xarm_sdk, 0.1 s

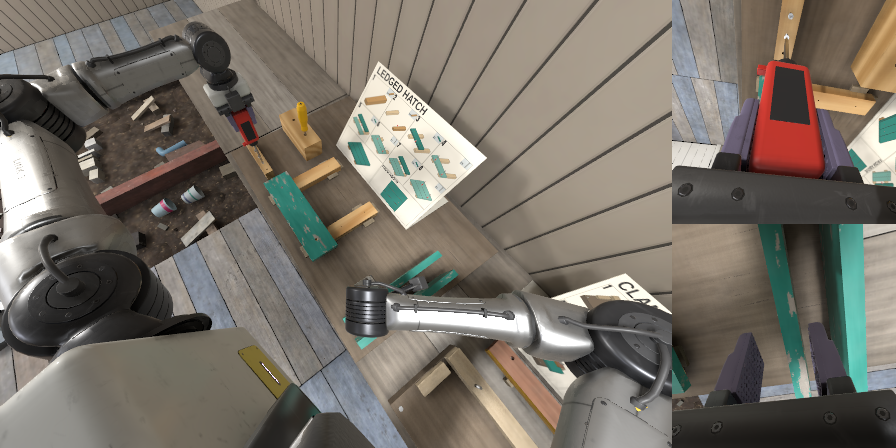R 296 -10 152, 30 -9 -95, -29 -96 -1, 42. L 409 561 251, -3 -12 -99, 96 -27 0, 42. Base. Head 41 68. Camera 203 37 718, 28 25 -93, 66 -75 0
right.set_servo_cartesian([296.5, -10.0, 151.9, -179.7, -18.2, -17.0])
right.set_gripper_position(378)
left.set_servo_cartesian([409.0, 560.6, 251.0, 180.0, 7.2, 74.5])
left.set_gripper_position(378)
base.move(0.0, 0.0, 0.0)
head.move(41.2, 67.8)

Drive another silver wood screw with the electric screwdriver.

right.set_servo_cartesian([296.8, -9.5, 151.7, -179.6, -18.2, -17.0])
left.set_servo_cartesian([409.8, 561.3, 247.0, 179.9, 7.2, 74.5])
left.set_gripper_position(280)
